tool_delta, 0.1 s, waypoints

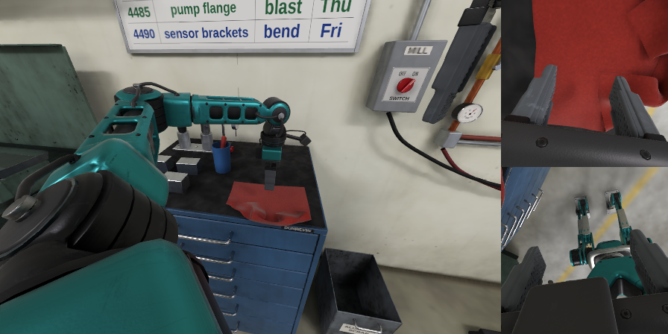R 208 42 136, 0 100 0, 57 0 -82, 94. L 61 328 473, 0 100 0, -17 0 -99, 58. Camera 401, 0 51 86, 100 0 0

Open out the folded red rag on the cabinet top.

R500500500 L500491502501500499500
